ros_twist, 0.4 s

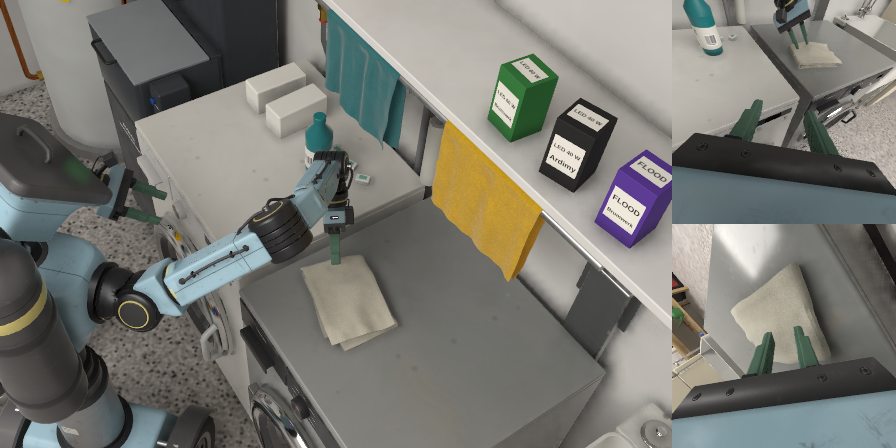R 291 -571 65, -54 -19 -82, 80 20 -57, 28. L 270 -170 148, 17 -88 -45, -99 -15 -7, 58. Camera -727 -746 1422, 63 11 -77, 21 -98 3

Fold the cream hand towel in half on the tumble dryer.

right_twist: {linear: {x: -0.057, y: -0.032, z: 0.023}, angular: {x: 0.05, y: -0.38, z: -0.55}}
right_gripper: {position: 0.028}
left_twist: {linear: {x: 0.000, y: 0.000, z: 0.000}, angular: {x: 0.00, y: 0.00, z: 0.00}}
left_gripper: {position: 0.058}
